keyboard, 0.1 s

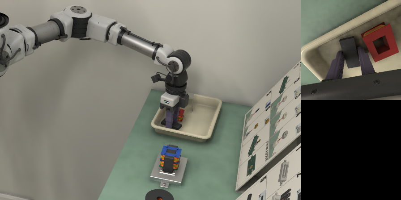R 136 906 1397, 0 100 0, 50 0 87, 29. Camera 921, 4 51 86, 100 -7 0

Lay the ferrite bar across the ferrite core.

> x10
